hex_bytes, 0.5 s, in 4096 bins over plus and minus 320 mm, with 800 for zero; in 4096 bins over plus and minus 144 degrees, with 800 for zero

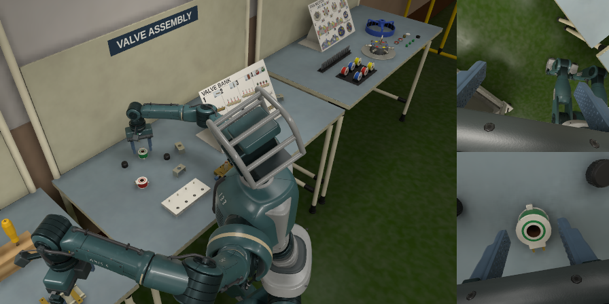R -385 1179 1363, 1 100 -1, -96 1 -29, 60. L -345 851 489, 0 100 0, 16 0 99, 110. Base. Camera 2039, 0 66 75, 100 0 0

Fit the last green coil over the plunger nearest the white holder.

8018008787FE7FF7FFAC0800800800800800800000800800800
